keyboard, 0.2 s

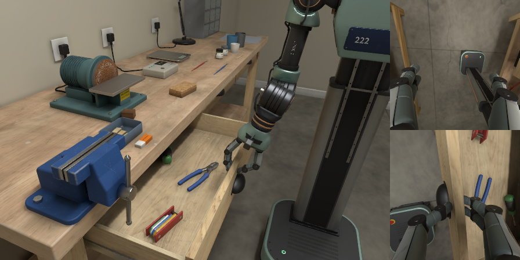R 140 484 656, -33 94 0, -86 -30 41, 13, tips 0 -12 144, 12 18 148, -12 18 147. L 780 58 486, 0 100 0, -92 0 38, 126, tips 0 75 145, 12 -74 147, -12 -74 147. Camera 577, 2 48 88, 100 -4 0

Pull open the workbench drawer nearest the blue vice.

R> d10 s5 x13 thumb 0 -2 1 index 0 2 1 middle 0 3 1
